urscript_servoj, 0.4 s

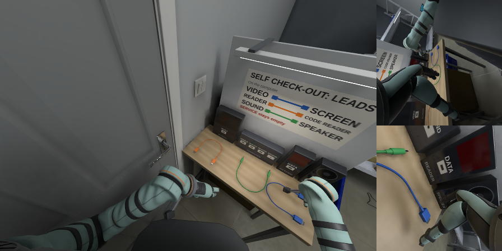R joints -11 24 11 112 19 -94 49, 312 -497 40, -21 -33 -92, 84 -54 0, 60, tips 13 -11 103, 13 88 104, 5 36 63. L joints 15 14 -50 132 57 -104 5, 257 -33 136, 31 0 -95, 0 100 0, 81, tips 13 10 103, 18 -89 104, 3 -90 105. Torso joints 372. Base. Camera 84 5 656, 71 5 -71, 7 -100 0
servoj([-0.1924, 0.4122, 0.1887, 1.9599, 0.3324, -1.6348, 0.8593]) # right
rq_move(65) # right
set_thumb([0.013, -0.011, 0.103]) # right
set_index([0.013, 0.088, 0.104]) # right
set_middle([0.005, 0.036, 0.063]) # right
servoj([0.2672, 0.2454, -0.8653, 2.2997, 0.9971, -1.8226, 0.0851]) # left
rq_move(0) # left
set_thumb([0.013, 0.010, 0.103]) # left
set_index([0.018, -0.089, 0.104]) # left
set_middle([0.003, -0.090, 0.105]) # left
set_torso([0.372])
set_base([0.000, 0.000, 0.0000])

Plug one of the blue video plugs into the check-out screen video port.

servoj([-0.1838, 0.4044, 0.1841, 1.9437, 0.3159, -1.6382, 0.8683]) # right
rq_move(107) # right
set_thumb([0.013, -0.001, 0.102]) # right
set_index([0.013, 0.076, 0.100]) # right
set_middle([0.006, 0.036, 0.063]) # right
set_base([0.000, 0.000, -0.0001])
